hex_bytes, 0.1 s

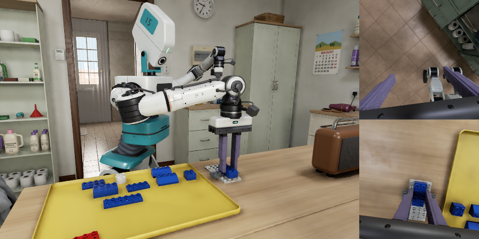R 158 277 663, 0 100 0, -93 0 -37, 30. L 232 98 1343, 0 100 -1, -17 -1 -99, 128. Base. Camera 315, 0 18 98, 100 -1 0

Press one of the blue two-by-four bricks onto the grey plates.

7FA802806800800800D6E800800800800800800000800800800
